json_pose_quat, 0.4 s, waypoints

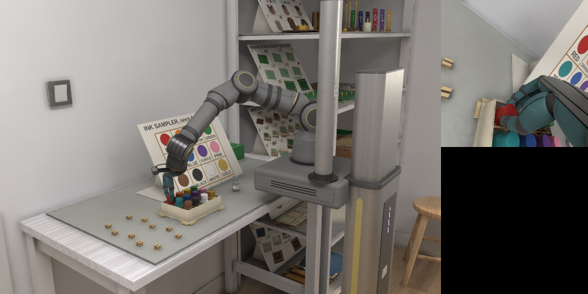R 350 404 71, 0 0 -100, 86 -50 0, 16, tips 13 25 104, 18 54 105, 3 53 105. Base. Camera -578 1282 559, 61 -75 -25, -78 -63 -2
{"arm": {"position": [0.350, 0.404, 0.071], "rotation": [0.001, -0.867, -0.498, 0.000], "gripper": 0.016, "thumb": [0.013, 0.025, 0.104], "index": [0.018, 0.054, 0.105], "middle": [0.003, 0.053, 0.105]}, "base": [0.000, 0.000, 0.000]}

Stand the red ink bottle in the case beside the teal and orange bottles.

{"arm": {"rotation": [0.001, -0.865, -0.502, 0.000], "gripper": 0.020, "thumb": [0.013, 0.023, 0.104], "index": [0.018, 0.056, 0.105], "middle": [0.003, 0.055, 0.105]}}
